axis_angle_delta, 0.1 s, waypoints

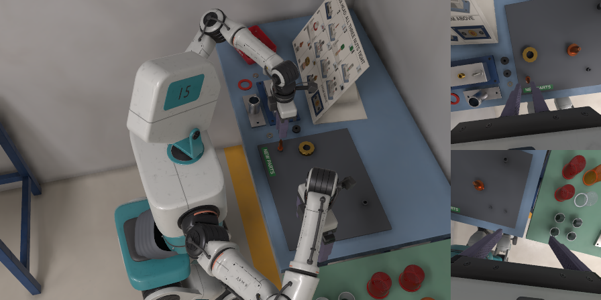R 320 -300 173, 0 0 -100, 0 -100 0, 128. L 401 106 101, 0 0 -100, -12 -99 0, 26. Base. Camera -43 -843 1425, 15 57 -81, 95 -32 -4

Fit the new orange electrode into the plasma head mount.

right position: -0.1 0.0 0.0
left position: -0.1 -0.7 -0.5; rotation: -0.66 0.23 -0.71 0.4
base: 0.0 0.0 0.0
